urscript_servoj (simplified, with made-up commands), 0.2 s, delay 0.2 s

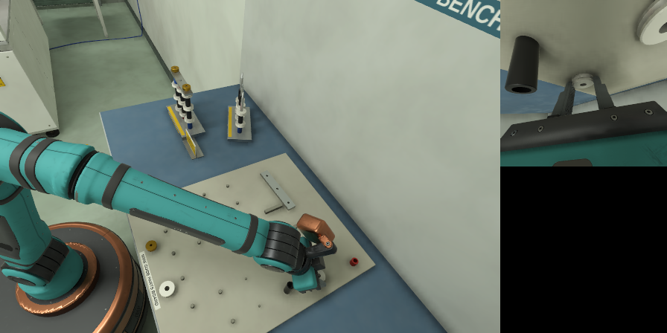R joints 49 14 96 14 33 -21, 642 -632 25, 49 -38 -78, 61 79 0, 34. Base. Camera 304 -654 701, 48 45 -75, 76 -64 10
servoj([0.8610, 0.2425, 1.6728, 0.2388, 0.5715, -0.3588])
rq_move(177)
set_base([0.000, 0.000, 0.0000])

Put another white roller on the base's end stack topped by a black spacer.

servoj([0.8396, 0.2161, 1.6453, 0.1988, 0.6192, -0.3026])
rq_move(254)
set_base([0.000, 0.000, -0.0004])
